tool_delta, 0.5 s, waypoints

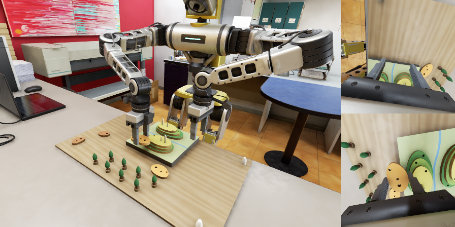R -97 403 621, -1 100 -1, 49 1 87, 51. L 120 366 616, 0 100 1, -61 0 -80, 65. Base. Camera 496, 2 43 90, 100 -4 0

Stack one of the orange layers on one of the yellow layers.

R449563471499500509490 L607576500500500508497 B500500500
